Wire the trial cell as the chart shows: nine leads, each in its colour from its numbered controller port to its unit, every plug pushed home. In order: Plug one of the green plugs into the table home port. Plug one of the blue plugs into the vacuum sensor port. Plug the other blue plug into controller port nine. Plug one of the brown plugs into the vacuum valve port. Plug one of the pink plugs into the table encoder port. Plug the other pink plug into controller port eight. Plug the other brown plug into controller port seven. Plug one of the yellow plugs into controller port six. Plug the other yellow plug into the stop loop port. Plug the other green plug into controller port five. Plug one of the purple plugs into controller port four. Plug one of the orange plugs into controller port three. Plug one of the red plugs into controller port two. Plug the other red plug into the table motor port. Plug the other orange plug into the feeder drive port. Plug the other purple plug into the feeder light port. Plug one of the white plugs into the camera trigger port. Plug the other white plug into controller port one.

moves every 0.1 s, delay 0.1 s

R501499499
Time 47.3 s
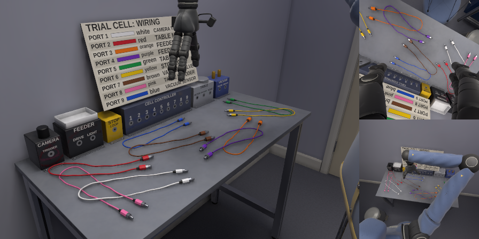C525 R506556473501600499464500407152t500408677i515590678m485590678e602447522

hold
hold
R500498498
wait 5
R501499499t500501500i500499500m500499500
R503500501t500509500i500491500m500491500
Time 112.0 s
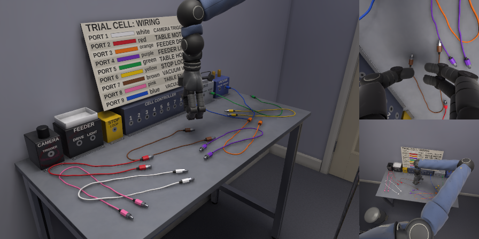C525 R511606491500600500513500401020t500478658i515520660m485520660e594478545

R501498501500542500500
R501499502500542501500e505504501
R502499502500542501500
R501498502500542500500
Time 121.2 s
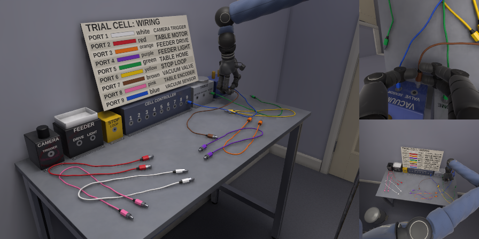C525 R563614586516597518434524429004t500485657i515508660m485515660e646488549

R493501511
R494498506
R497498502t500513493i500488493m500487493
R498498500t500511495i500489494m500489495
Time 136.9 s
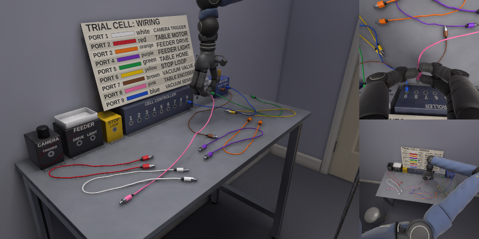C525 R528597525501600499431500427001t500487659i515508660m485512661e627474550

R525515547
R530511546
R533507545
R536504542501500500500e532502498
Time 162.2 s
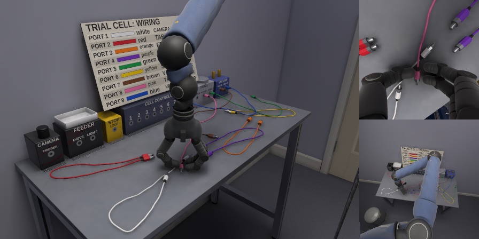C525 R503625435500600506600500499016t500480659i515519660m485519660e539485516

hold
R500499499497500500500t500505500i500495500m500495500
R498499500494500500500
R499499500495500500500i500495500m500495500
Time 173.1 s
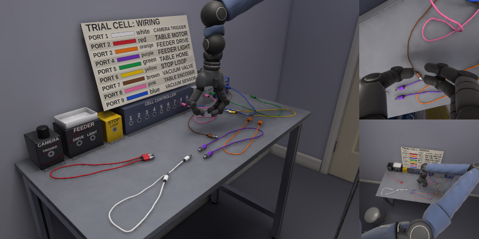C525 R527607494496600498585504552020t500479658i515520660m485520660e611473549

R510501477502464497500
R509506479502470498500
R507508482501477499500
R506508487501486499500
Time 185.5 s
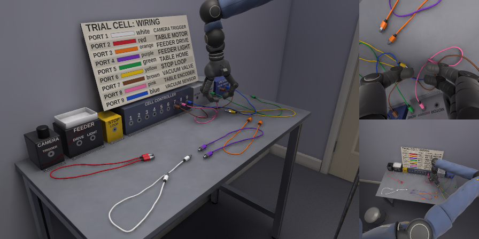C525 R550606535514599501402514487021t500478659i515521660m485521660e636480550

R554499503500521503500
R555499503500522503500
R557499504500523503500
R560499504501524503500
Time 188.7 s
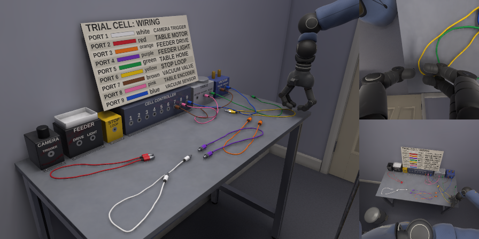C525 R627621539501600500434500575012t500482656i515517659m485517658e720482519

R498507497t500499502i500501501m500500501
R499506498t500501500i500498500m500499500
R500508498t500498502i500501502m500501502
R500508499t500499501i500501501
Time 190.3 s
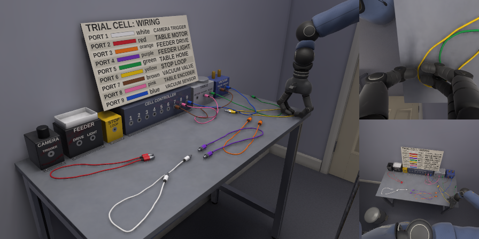C525 R627626539500600500432500573004t500486658i515512660m485512660e717483521

Rt500503500m500495500
Rt500503500i500496500m500495500
Rt500504500i500496500m500495500
R500499499t500504500i500496500m500495500
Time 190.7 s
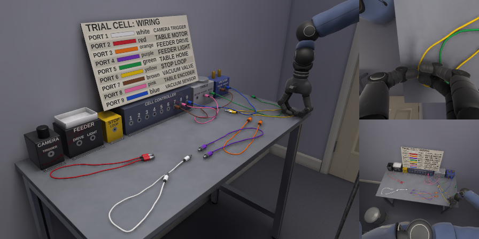C525 R627626539500600500432500573000t500489658i515508660m485507660e717483521

R500498499t500504500i500495500m500495500
R500496499t500500499i500498500m500499500
R500494498t500503498i500498499m500497498
R500492499t500506496i500496497m500495496
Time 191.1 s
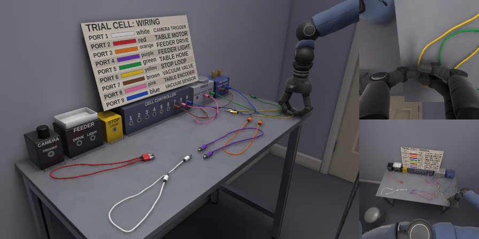C525 R627625539500600500432500573000t500489659i515506661m485506661e718482520

R499487500t500508496i500495497m500494496e506502496
R498482499e507503495
R498476499
R497470500500499500500
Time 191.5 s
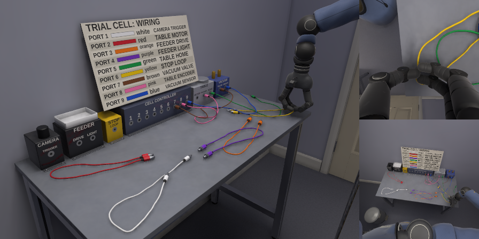C525 R626618539500600500432500573000t500491659i515506660m485505660e721483518

R496464501500498500500
R495460501500496499500
R494460501500490499500e501486501
R494463501500483499500
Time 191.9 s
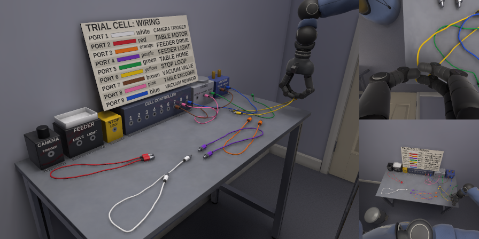C525 R624601540500600501426499567000t500491659i515506660m485505660e723479516

R493463500500479499500
R492460501500476499500
R492459501499474499500e499499502
R492462502499475499500
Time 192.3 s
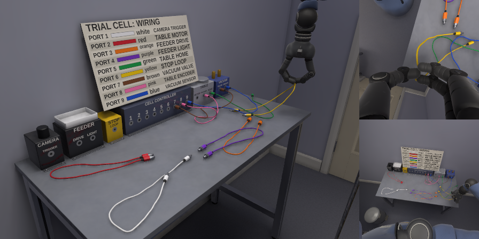C525 R621584541500600501407499537000t500491659i515506660m485505660e724476515

R492464502500477499500e495491504
R491465502500477499500e494477505
R491465501499477499500e493470505
R491464501499478499500e491469505
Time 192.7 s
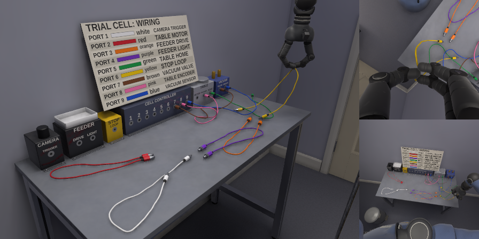C525 R618569542500600501400500503000t500491659i515506660m485505660e721468517

R491465501500478499500e493468503
R491465502500478500500e492468501
R492463502500477500500e491469500
R492462502500476500500e491468499
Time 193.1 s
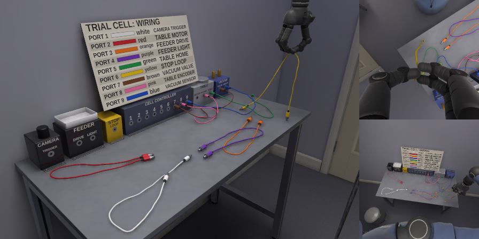C525 R614554544500600501405500469000t500491659i515506660m485505660e718454518

R491461501500476500500e490465498
R491459501500475500500e491465496
R492458501500476500500e492465494
R492458502499479500500e491463493
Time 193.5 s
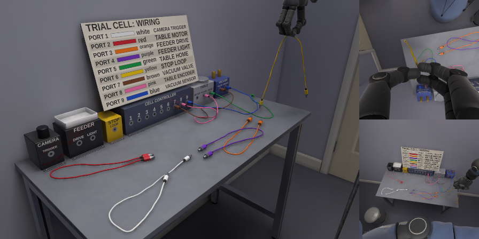C525 R610536545500600501423501436000t500491659i515506660m485505660e714439516

R493460502499486500500e490460491
R493464501500494500500e489455487
R495470500e489456485
R496476500e491462485
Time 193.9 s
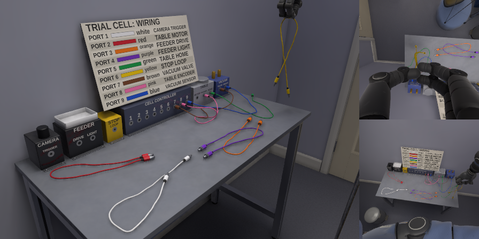C525 R608521546501600501432501426000t500491659i515505660m485505660e709419511

R497482500e493470487
R498488500e495479490
R500493500e497488494
hold
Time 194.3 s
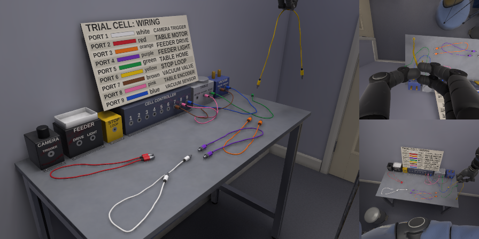C525 R606516546500600501432501426000t500491659i515505660m485505660e706409506

hold
hold
hold
hold
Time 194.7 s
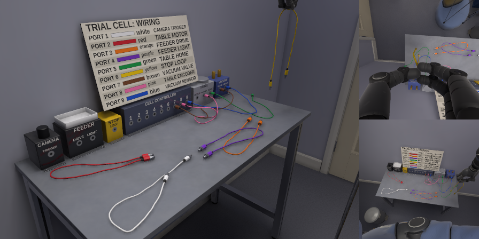C525 R606516546500600500432500427000t500491659i515505660m485505660e706409506

R501498497
R502498497
hold
hold
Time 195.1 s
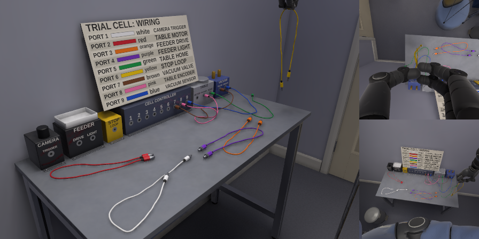C525 R607516546500600501432500427000t500491659i515505660m485505660e707408506

hold
hold
hold
hold
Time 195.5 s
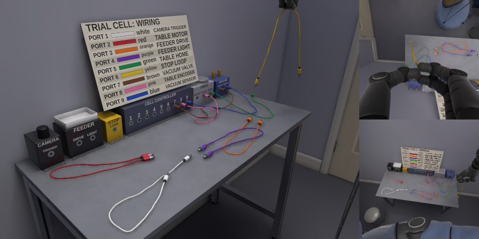C525 R607516546500600500432500427000t500491659i515505660m485505660e707408506

hold
hold
hold
hold
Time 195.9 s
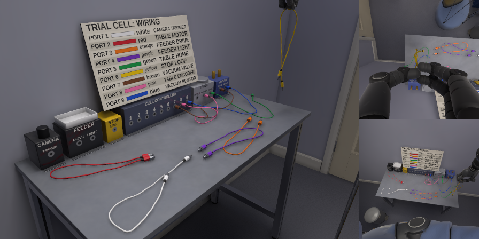C525 R607516546500600500432500427000t500491659i515505660m485505660e707408506

hold
hold
hold
hold
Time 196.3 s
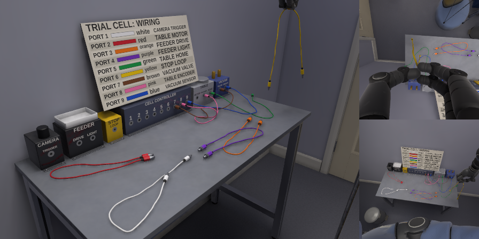C525 R607516546500600500432500427000t500491659i515505660m485505660e707408506

hold
hold
hold
hold
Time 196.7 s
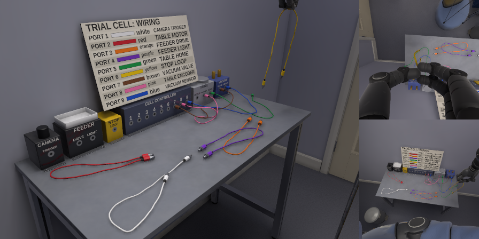C525 R607516546500600500432500427000t500491659i515505660m485505660e707408506

hold
hold
hold
hold
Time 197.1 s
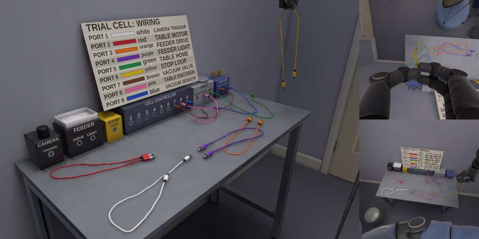C525 R607516546500600500432500427000t500491659i515505660m485505660e707408506

hold
hold
hold
hold
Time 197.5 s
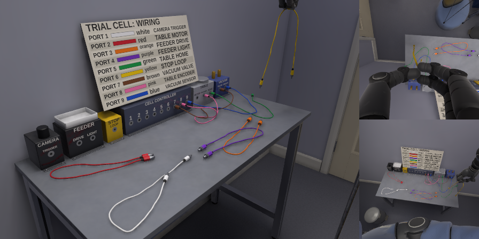C525 R607516546500600500432500427000t500491659i515505660m485505660e707408506

hold
hold
hold
hold
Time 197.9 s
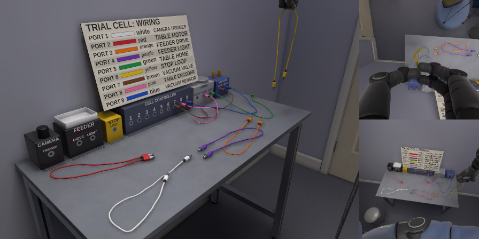C525 R607516546500600500432500427000t500491659i515505660m485505660e707408506

hold
hold
hold
hold
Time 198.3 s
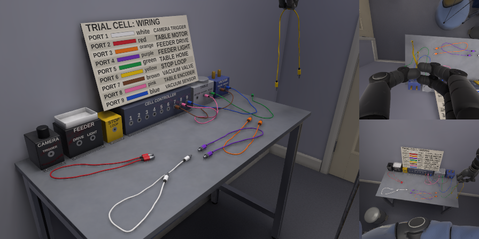C525 R607516546500600500432500427000t500491659i515505660m485505660e707408506

hold
hold
hold
hold
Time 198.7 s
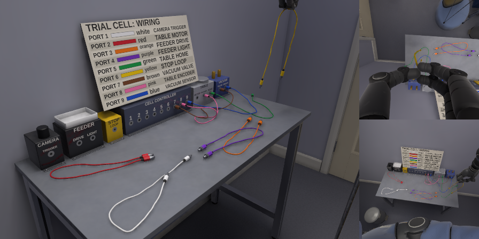C525 R607516546500600500432500427000t500491659i515505660m485505660e707408506

hold
hold
hold
hold
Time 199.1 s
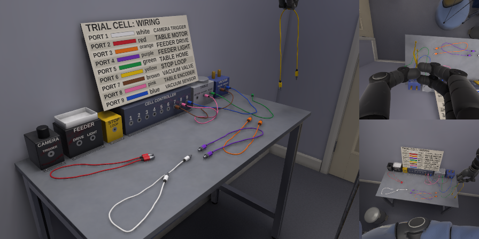C525 R607516546500600500432500427000t500491659i515505660m485505660e707408506

hold
hold
hold
hold
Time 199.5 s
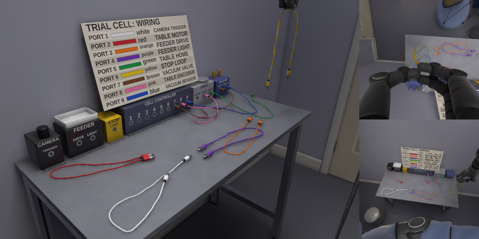C525 R607516546500600500432500427000t500491659i515505660m485505660e707408506

hold
hold
hold
hold
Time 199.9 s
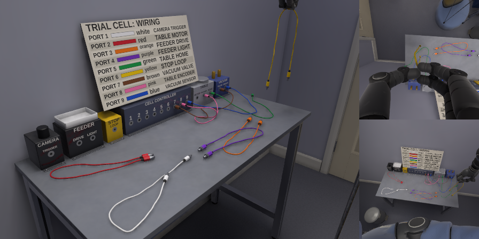C525 R607516546500600500432500427000t500491659i515505660m485505660e707408506

hold
hold
hold
hold
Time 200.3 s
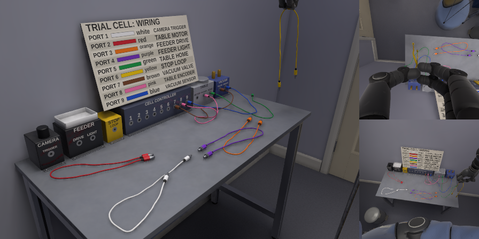C525 R607516546500600500432500427000t500491659i515505660m485505660e707408506

hold
hold
hold
hold
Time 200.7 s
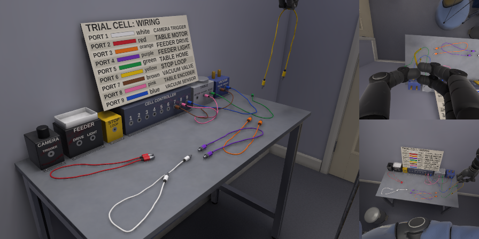C525 R607516546500600500432500427000t500491659i515505660m485505660e707408506

hold
hold
hold
hold
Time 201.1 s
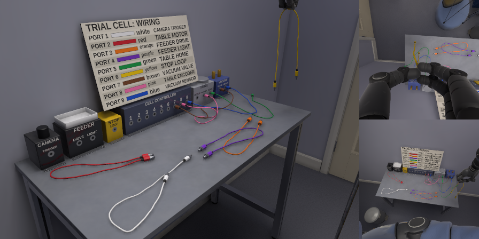C525 R607516546500600500432500427000t500491659i515505660m485505660e707408506

hold
hold
hold
hold
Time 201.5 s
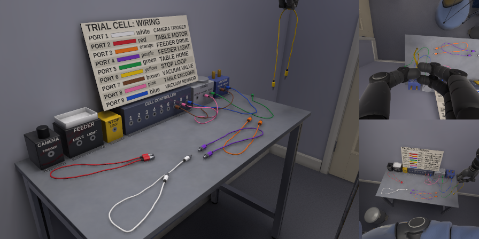C525 R607516546500600500432500427000t500491659i515505660m485505660e707408506

hold
hold
hold
hold
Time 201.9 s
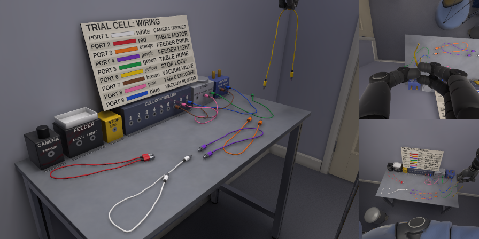C525 R607516546500600500432500427000t500491659i515505660m485505660e707408506

hold
hold
hold
hold
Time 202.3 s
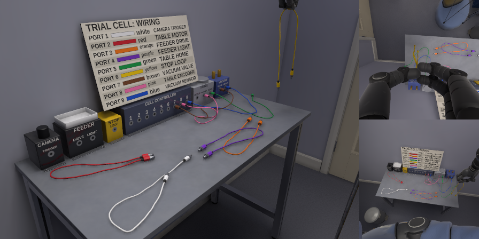C525 R607516546500600500432500427000t500491659i515505660m485505660e707408506

hold
hold
hold
hold
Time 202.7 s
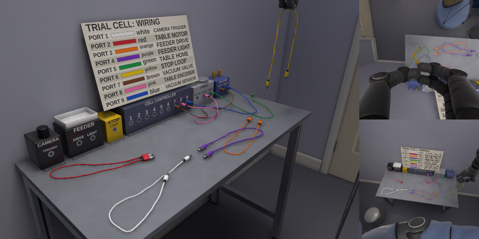C525 R607516546500600500432500427000t500491659i515505660m485505660e707408506

hold
hold
hold
hold
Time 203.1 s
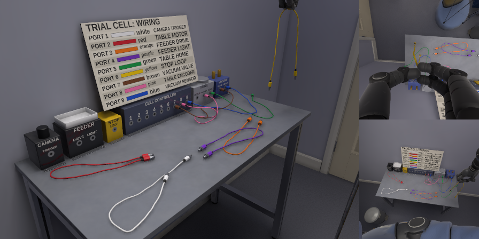C525 R607516546500600500432500427000t500491659i515505660m485505660e707408506

hold
hold
hold
hold
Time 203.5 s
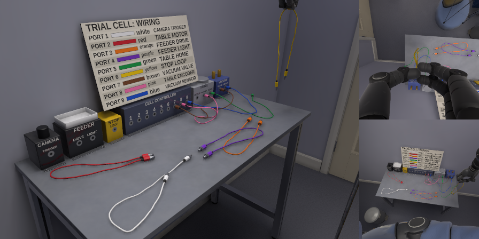C525 R607516546500600500432500427000t500491659i515505660m485505660e707408506

hold
hold
hold
hold
